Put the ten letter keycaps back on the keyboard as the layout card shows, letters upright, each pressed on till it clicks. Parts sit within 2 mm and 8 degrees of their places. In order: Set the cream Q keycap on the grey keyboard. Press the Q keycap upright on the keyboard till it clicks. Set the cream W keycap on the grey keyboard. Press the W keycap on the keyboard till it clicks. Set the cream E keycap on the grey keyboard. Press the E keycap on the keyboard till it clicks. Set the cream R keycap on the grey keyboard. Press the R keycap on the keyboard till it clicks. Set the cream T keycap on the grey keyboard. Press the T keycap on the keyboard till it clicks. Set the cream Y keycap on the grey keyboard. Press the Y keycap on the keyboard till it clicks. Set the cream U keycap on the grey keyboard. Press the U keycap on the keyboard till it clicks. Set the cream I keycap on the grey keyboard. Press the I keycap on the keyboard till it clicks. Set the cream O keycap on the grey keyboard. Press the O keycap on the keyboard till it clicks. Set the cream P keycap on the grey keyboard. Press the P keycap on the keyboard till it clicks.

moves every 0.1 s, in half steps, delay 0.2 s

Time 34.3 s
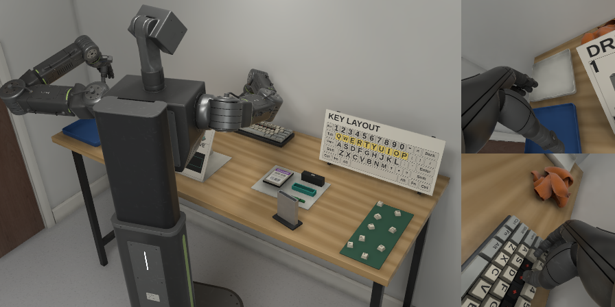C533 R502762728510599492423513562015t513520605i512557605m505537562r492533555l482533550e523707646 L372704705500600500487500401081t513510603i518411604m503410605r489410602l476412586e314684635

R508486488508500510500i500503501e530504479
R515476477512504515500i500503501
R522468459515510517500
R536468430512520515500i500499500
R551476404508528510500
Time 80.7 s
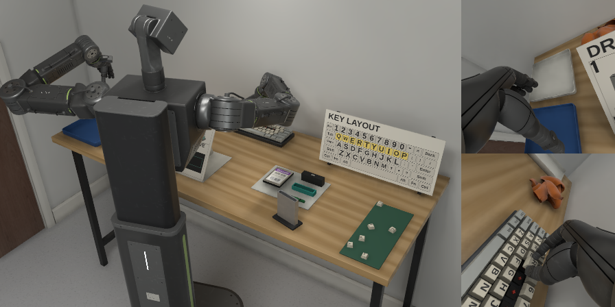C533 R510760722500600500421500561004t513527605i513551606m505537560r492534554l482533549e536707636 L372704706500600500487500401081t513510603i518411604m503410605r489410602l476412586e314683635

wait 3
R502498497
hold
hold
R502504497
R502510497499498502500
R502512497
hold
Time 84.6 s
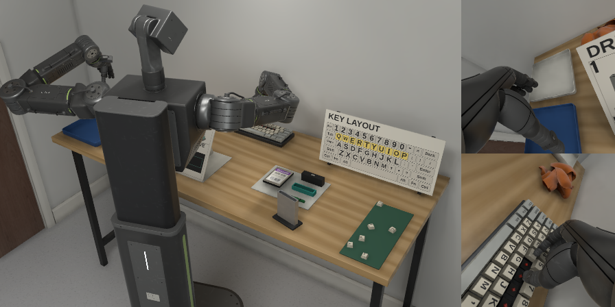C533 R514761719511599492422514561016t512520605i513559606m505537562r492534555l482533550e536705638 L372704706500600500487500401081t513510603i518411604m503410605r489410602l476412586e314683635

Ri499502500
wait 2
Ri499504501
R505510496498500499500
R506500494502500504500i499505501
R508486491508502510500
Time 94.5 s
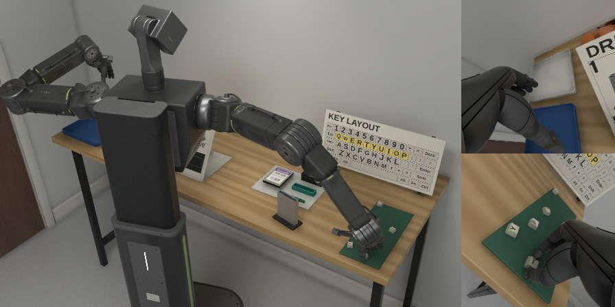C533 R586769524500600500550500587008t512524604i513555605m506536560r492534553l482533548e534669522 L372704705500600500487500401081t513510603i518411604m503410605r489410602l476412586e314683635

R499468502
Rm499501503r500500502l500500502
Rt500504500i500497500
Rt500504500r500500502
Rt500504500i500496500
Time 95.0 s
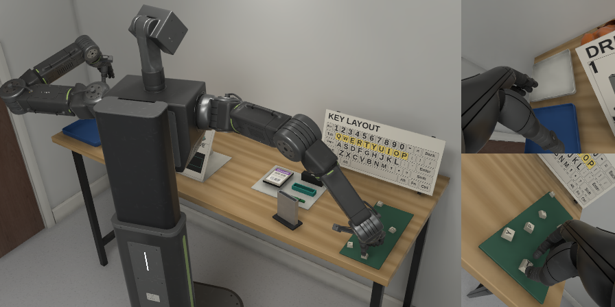C533 R586765524500600500550500587006t513526604i513554605m505536561r492534554l482533549e534666522 L372704705500600500487500401081t513510603i518411604m503410605r489410602l476412586e314683635

Rt500504500i500496500
Rt500504500i500496500
Rt500504500i501496500
Rt500501500i500499500
Rt500490500i499508500
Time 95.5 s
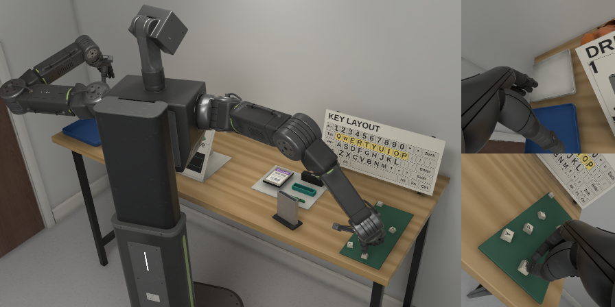C533 R586765524500600500550500587000t513532604i513548605m505537563r492534555l482533550e534665522 L372704705500600500487500401081t513510603i518411604m503410605r489410602l476412586e314683635

Rt500486500i499512500
hold
hold
hold
hold
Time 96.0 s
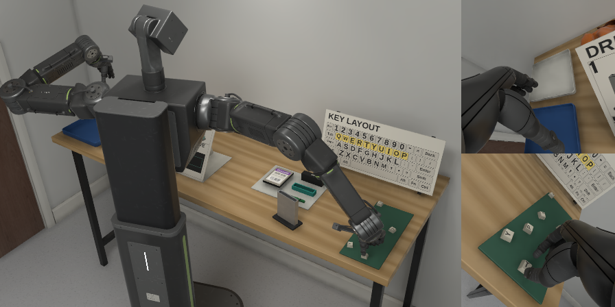C533 R586765524500600500550500587012t513522605i513556605m505537563r492534555l482533550e534665522 L372704705500600500487500401081t513510603i518411604m503410605r489410602l476412586e314683635

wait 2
R501512498500498500500
R501522498
R501526498
R503522499
R500514500
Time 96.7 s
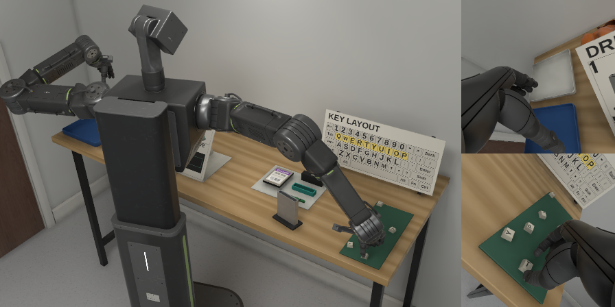C533 R586766523500600500549500587015t513520604i513558605m505537563r492534555l482533550e534668522 L372704705500600500487500401081t513510603i518411604m503410605r489410602l476412586e314683635

hold
hold
R500500500
hold
hold
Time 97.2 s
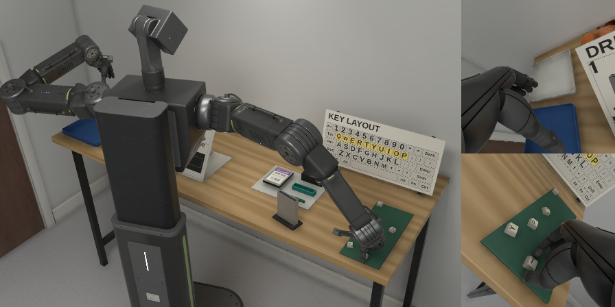C533 R587769523500600500549500587015t513520604i513558605m505537563r492534555l482533550e535669522 L372704705500600500487500401081t513510603i518411604m503410605r489410602l476412586e314683635

Rt500503500i500498500
Rt500506500i500496500
Ri500496500
Rt500505500i500495500
Rt500504500i500495500
Rt500504500i500495500
Rt500501500i500499500
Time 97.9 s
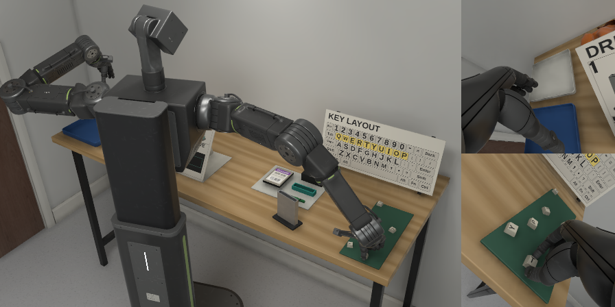C533 R587769523500600500549500587006t513527605i513553605m505537563r492534555l482533550e535669522 L372704705500600500487500401081t513510603i518411604m503410605r489410602l476412586e314683635

Rt500502499i500498499m500500499r500500499l501500499
Rm500500498
Rt500504499i500496499r500500498l500500498
Rm500499498
Rl500500499
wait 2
R499498502
R499494502
R499488502
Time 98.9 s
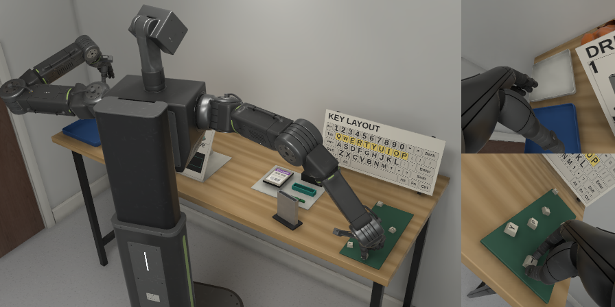C533 R587769523500600500549500587004t513527605i513551606m505536560r492534553l482533548e535669522 L372704705500600500487500401081t513510603i518411604m503410605r489410602l476412586e314683635

R500476500
R500468500
R500472500
hold
hold
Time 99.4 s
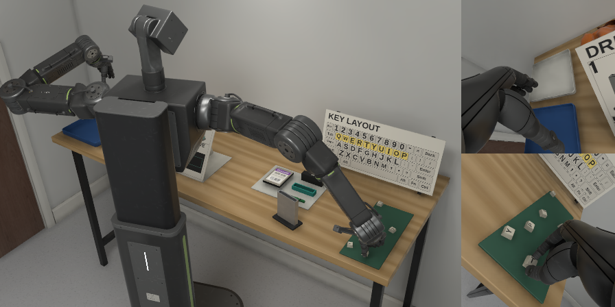C533 R587765523500600500549500587004t513527605i513551606m505536560r492534553l482533548e534667522 L372704705500600500487500401081t513510603i518411604m503410605r489410602l476412586e314683635

hold
hold
R495480518
R492462538
R483452570500502500500
R474454598t500503499
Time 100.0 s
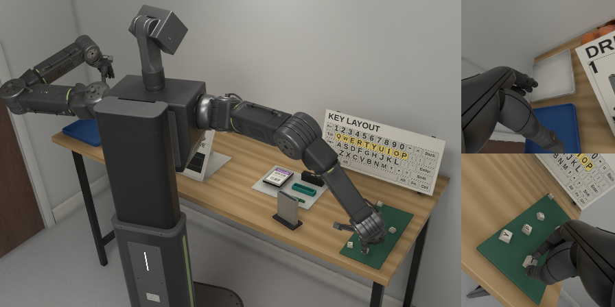C533 R586763524500600500549500587004t513527605i513551606m505536560r492534553l482533548e534665522 L372704705500600500487500401081t513510603i518411604m503410605r489410602l476412586e314683635

R465468630
R459480653502502501500
R457490668502504501500
R454494673
R454496673
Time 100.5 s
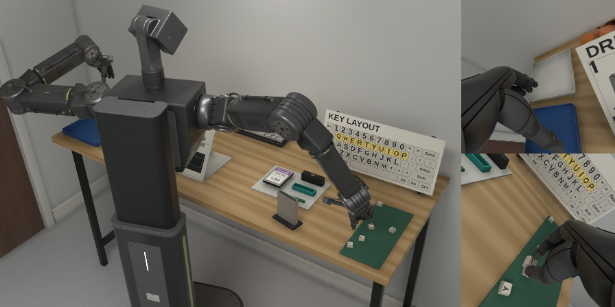C533 R581756545500600499550500587004t513527604i513551605m505536560r492534553l482533548e531652525 L372704705500600500487500401081t513510603i518411604m503410605r489410602l476412586e314683635

R453494670502502501500
R451496669503502499500
R448498667503504499500
R445498667
R445498667500504500500e552576512
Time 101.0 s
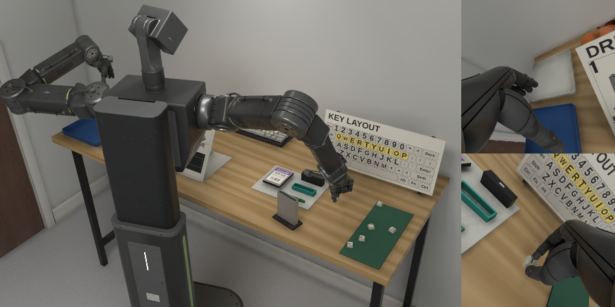C533 R573756578500600500552500585004t513527604i513551605m505536560r492534553l482533548e532651526 L372704705500600500487500401081t513510603i518411604m503410605r489410602l476412586e314683635

R445496667e570580536
R447496668500504500500e583586559
R445496667e591584584
R442496668
R441498667501502498500
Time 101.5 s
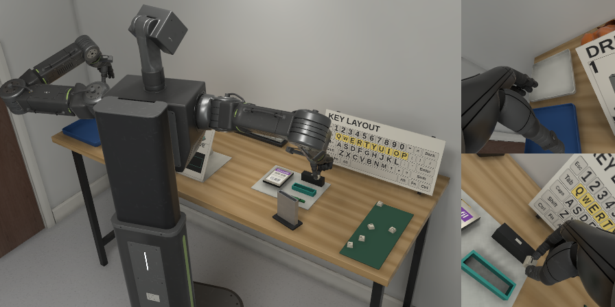C533 R562756611499600500554501584004t513527604i513551605m505536560r492534553l482533548e542666530 L372704705500600500487500401081t513510603i518411604m503410605r489410602l476412586e314683635

R436498666501504498500
R435498665
R430498665503504499500
R430498662
R429498659503504499500e521540691
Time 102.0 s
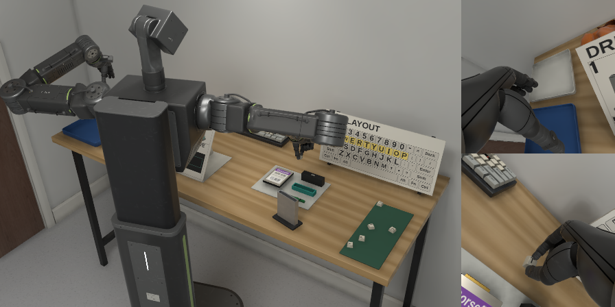C533 R551756643500600499556501583004t513527604i513551605m505536560r492534553l482533548e560680554 L372704705500600500487500401081t513510603i518411604m503410605r489410602l476412586e314683635

R427496658e504534687
R426494657501504498500
R424496656
R424498656
R421498656503504499500
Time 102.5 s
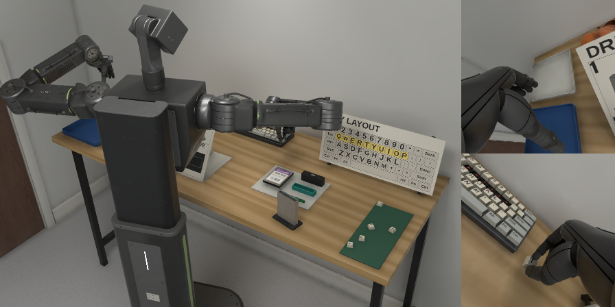C533 R538756673500600500558500581004t513527604i513551605m505536560r492534553l482533548e564688590 L372704706500600500487500401081t513510603i518411604m503410605r489410602l476412586e314683635

R421498654e427518658
R421498646502504501500e418514647
R426502635e413514629
R436508616e416516605
R450514591503502499500e427516581
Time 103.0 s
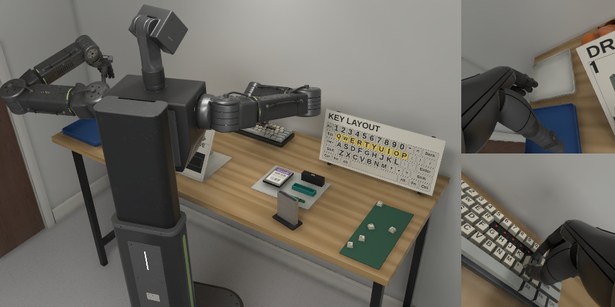C533 R523756703500600499560501580004t513527604i513551605m505536560r492534553l482533548e554693621 L372704706500600500487500401081t513510603i518411604m503410605r489410602l476412586e314683635

R468518563
R483520537
R495516518
hold
hold
